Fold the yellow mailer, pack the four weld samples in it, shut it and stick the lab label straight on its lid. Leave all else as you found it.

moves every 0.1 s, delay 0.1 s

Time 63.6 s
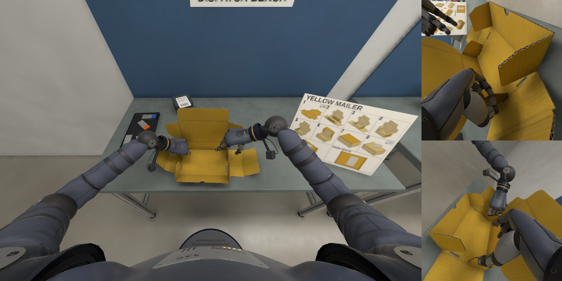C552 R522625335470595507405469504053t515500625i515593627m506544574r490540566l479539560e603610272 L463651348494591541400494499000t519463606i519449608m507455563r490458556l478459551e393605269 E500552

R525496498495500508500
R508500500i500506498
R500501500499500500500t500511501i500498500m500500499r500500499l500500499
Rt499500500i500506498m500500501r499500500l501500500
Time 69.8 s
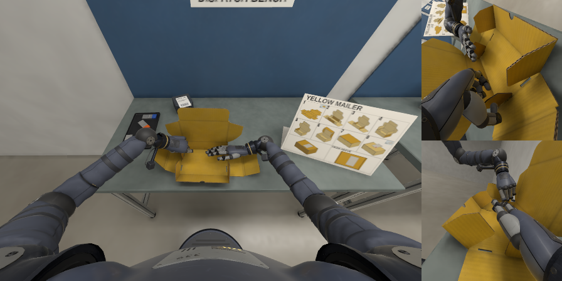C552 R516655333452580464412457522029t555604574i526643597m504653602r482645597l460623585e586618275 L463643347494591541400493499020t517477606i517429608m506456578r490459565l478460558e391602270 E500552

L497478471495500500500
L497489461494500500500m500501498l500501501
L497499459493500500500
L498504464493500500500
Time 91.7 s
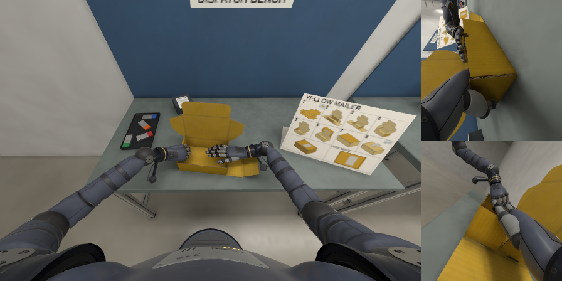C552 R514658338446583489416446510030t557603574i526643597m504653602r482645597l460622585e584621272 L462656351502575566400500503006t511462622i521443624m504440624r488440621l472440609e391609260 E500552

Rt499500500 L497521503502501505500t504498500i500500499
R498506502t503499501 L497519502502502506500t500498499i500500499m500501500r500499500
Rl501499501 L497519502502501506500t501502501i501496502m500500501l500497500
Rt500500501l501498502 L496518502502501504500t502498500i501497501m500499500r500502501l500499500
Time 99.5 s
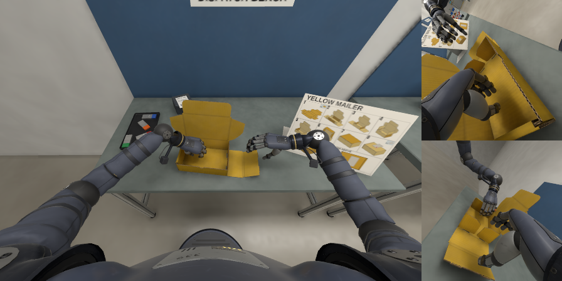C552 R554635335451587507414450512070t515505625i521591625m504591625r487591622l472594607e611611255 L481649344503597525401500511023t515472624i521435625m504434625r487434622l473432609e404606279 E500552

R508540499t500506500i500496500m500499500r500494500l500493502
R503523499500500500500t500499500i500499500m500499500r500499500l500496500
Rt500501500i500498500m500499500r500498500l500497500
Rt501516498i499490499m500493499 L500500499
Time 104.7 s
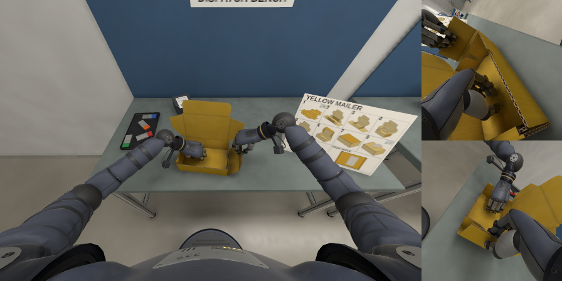C552 R529630338497600500401497514000t515535623i522548624m504550624r487550622l473551610e600606281 L481656344504596526401501511022t515472624i521435625m504435625r487434622l473432609e405609278 E500552

R471496506498500489500
R473500505499501489500r501496498l501497499
R474502505499501490500
R477503504499501492500m500498499
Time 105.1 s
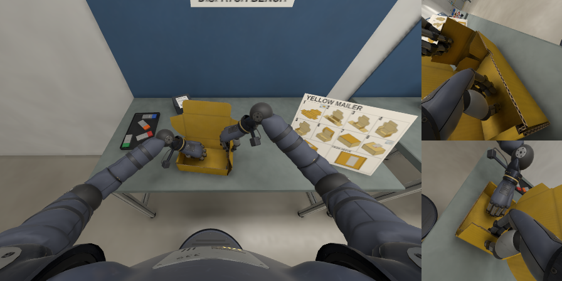C552 R518628339516599498402516514000t515535623i522548624m504550624r487550622l473552610e588603293 L481656344504596526401501511022t515472624i521434625m504435625r487434622l473432609e405609278 E500552

R487503503499501496500t502519493
hold
Ri498493497m500499499
R499500502
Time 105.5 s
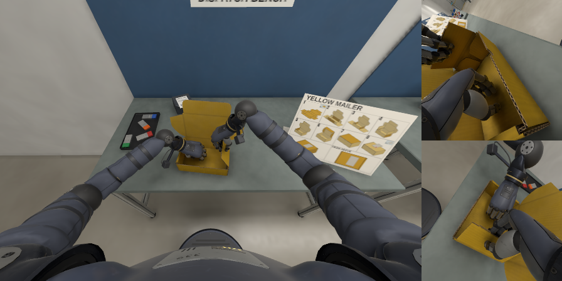C552 R513629339522598497403522514000t515534623i522547624m504549624r487549622l473552610e585603295 L481656344504597526401501511022t515472624i521435625m504435625r487434622l473432609e405609278 E500552

hold
R501500501501500502500
R513500500501500507500 Li502487503
R525500499502501513500
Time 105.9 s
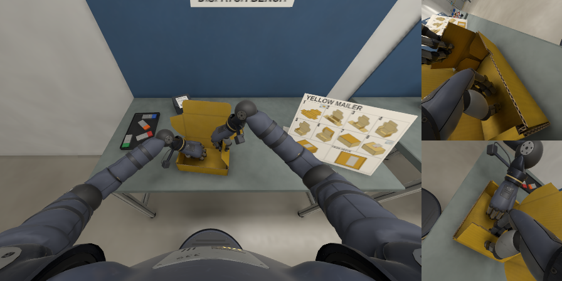C552 R514629339520598497403520513000t515535623i521548624m504550623r487550622l472552610e587603293 L481656344504597526401501511022t515472624i521434625m504435625r487434622l473432609e406609278 E500552

R533501497503501515500
R534501497502501514500
R532502498502501514500
R528502499502500513500t502514496i499495498r501498499l501498499 Li501487502
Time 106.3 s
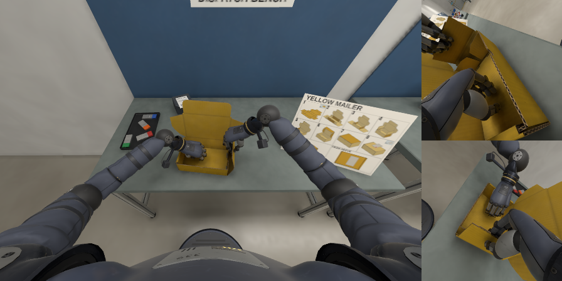C552 R526628338499600500401499514000t515535623i521548624m504550623r487550622l473551610e601606280 L481656344504596526401501511022t515472624i521435625m504435625r487434622l473432609e405609278 E500552

R517500500501500507500t500504499i500498499m500499500r500499500l500501500
Rt500499500i500501500m500501500r500501500l500503501
R501499502t500497500i500502500m500502500r500502500l500504501
Rt500496500i500503500m500503500r500504500l500505500
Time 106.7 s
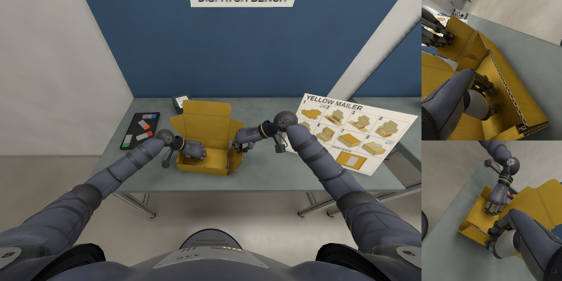C552 R532628337490600501401490514002t515534624i521550624m504551624r487551622l473552610e605606276 L481656344504596526401502511022t515472624i521435625m504435625r487434622l473432609e405609278 E500552

Rt500496500i500505500m500506500r500505500l501504499 Li501487502
Rt500491500i500515501m500513501r500512500l498516500
Ri500514501m500513501l498513500
Rr500508499l500509499
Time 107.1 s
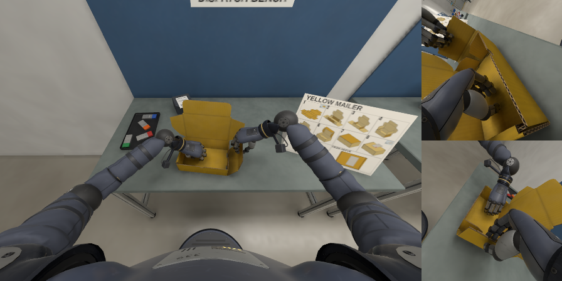C552 R532628337490600501401490514019t515526624i521560625m504561624r487560622l472564610e605606276 L481656344504596526401501511022t515472624i521435625m504435625r487434622l473432609e405609278 E500552

Ri500504500r500506499l501504499
R503499502500500502500t500496500i500506500m500505500r500508500l500506500
R514493500502500509500t500489500i500512500m500511500r500512500l500511500
R524487498503500516500t500494500i500506500m500506500r500506500l500505500 Li502487502
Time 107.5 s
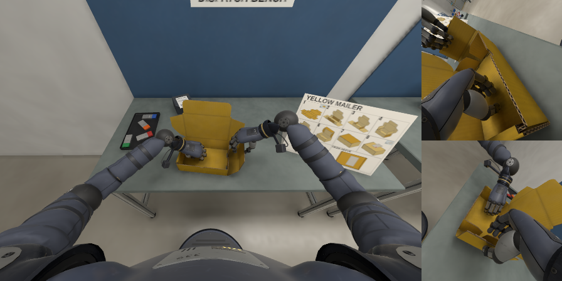C552 R533627337487599502402487514033t515521624i521569625m504569625r487570622l473572609e607606273 L481656344504596526401502511023t515472624i521434625m504435625r487434622l473432609e406609278 E500552

R527485497503500519500t500489500i500510500m500511500r500511500l500508500
R528490498502500519500t500496500i500504500m500505500r500505500l500505500
R533502497502499518500t500489500i500512500m500512500r500512500l500512499
R539515496502498518500t500496500i500504500m500504500r500504500l500505500
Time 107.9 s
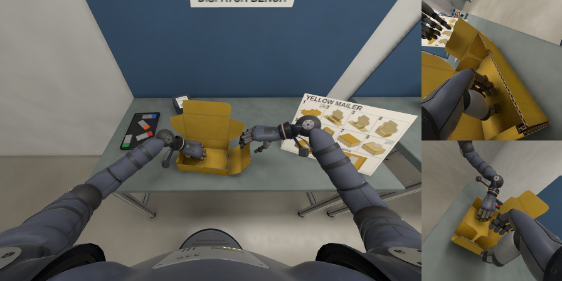C552 R544622336461592506409460513054t515511624i521580625m504580625r487581622l473582609e613607261 L481656344504596526401501511023t515472624i521434625m504435625r487434622l473432609e405609278 E500552

R544525494502498518500t500489500i500510500m500510500r500510500l500510498
R542527494502498515500t500484500i500515500m500515500r500515500l499512496
R525518497501498509500m500516500r500516500l499513495
Rt500493500
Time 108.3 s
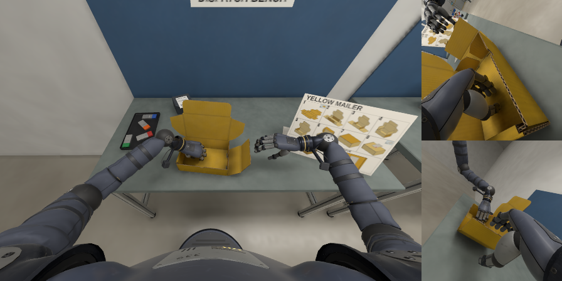C552 R561630333440579508421439509086t514495624i521596626m504595625r487596622l472597606e612610254 L481656344504596526401501511023t515472624i521434625m504435625r487434622l473432609e405609278 E500552

Ri500504500
hold
hold
Li501488503
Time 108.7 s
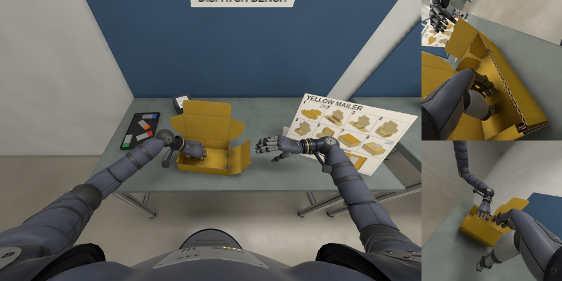C552 R561631333439579507422438508096t515492624i521602625m504602625r487602622l472602604e612610254 L481656344504596526401502511023t515472624i521434625m504435625r487434622l473432609e406609278 E500552

R501502502
R501503503
Li501487502
hold
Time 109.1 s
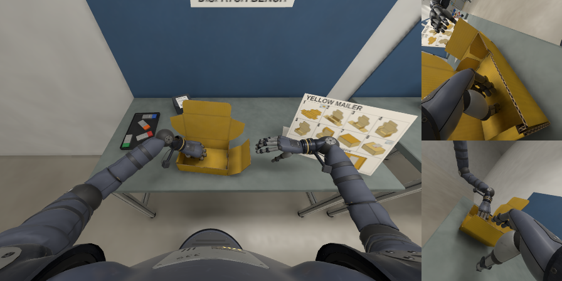C552 R561631334439579507422438508096t515492624i521602625m504602625r487602622l472602604e612610255 L481656344504596526401502511022t515472624i521435626m504435625r487434622l473432609e405609278 E500552

hold
R497514504500500506500t500499500i500501500m500501500r500501500
R493526506501500511500 Li501487501
R485528507501500510500
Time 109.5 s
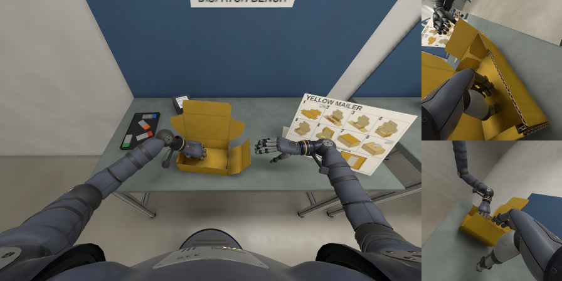C552 R560636334432573508427432508096t515491624i521602626m504602625r487603622l472602604e608614256 L481656344504596526401501511022t515472624i521435626m504435625r487434622l473432609e405609278 E500552

R477522506500500505500
R471511505500500503500
R467501505501500503500t500502501i500499500m500498501r500498500l500499501 Li502487502
R465495506500500501500t500507502m500498500
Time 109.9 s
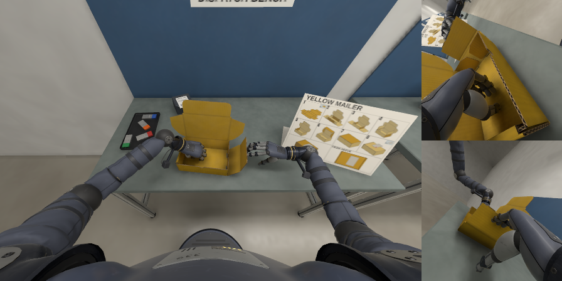C552 R547641336427568508432427507095t515491624i521600626m504602625r487603622l472601604e600619257 L481656344504596526401501511023t515472624i521434625m504435625r487434622l473432609e405609278 E500552

R465493506499500498500t501515503i500496501m500496500r500496500l500497502
R465493506499501495500t501527503i500492502m500493500 Li502488503
R465495506499501494500t501528501i500490501m500492500r500496500l501497501e495501506
R465499506499500492500t501528497i500488501m500491500r500497500l500498501 Li501488503
